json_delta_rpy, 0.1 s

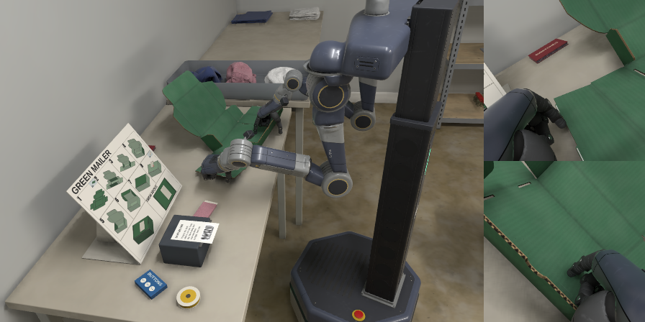R 427 -84 18, -6 -2 -100, 93 36 -6, 58, tips 15 -1 125, 15 102 124, 6 43 74, -10 41 66, -22 39 60. L 429 274 29, 17 -29 -94, -99 -5 -16, 34, tips 15 -13 124, 14 -80 125, 6 -43 74, -10 -40 66, -21 -39 60. Base. Camera -253 1123 812, 47 -69 -56, -85 -52 -8

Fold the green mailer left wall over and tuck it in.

{"right": {"grip": 0.45, "index": {"index_x": 0.0, "index_y": -2.4, "index_z": 0.4}}, "left": {"position": {"x": 0.6, "y": -0.7, "z": -0.5}, "rotation": {"roll": -2.5, "pitch": -2.6, "yaw": 1.3}}}
